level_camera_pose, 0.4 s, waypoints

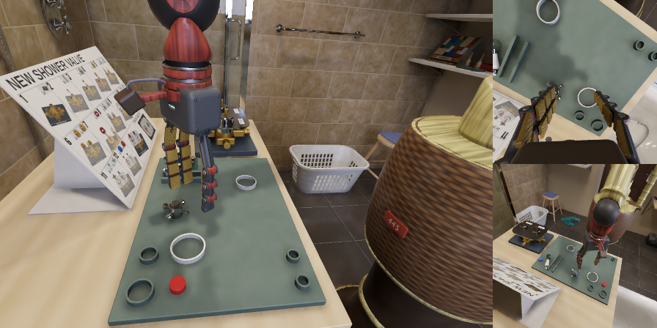R -72 262 348, 1 100 1, 67 0 -74, 75. Camera 372, 4 51 86, 100 -8 0
R482565337501600501567500426075

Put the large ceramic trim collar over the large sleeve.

R481577324501600500568500426075
